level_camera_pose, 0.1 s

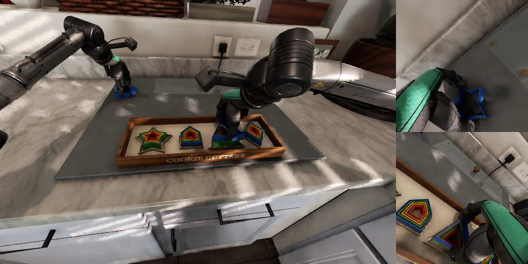R 90 250 297, 0 100 1, -13 -1 99, 59, tips 15 12 124, 24 85 126, 5 86 125, -10 40 62, -21 39 55. L -277 273 546, 0 100 0, 12 0 -99, 72, tips 15 -4 124, 25 -92 125, 6 -91 125, -10 -42 57, -22 -42 53. Base. Head -11 31. Camera 316, 4 67 74, 100 -6 0
R523562324500600501487499599059t500500500i500500500m500500500r500500500l500500500 L431568386500600500512500401072t500500500i500500500m500500500r500500500l500500500 B500500500 E500500

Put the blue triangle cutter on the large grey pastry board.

R524559326500600501487499599044t500514498i498491499m501493499r500500498l500500499 L433562383500600500512500401073t500501500i499501500m500499500r500502505l501502505
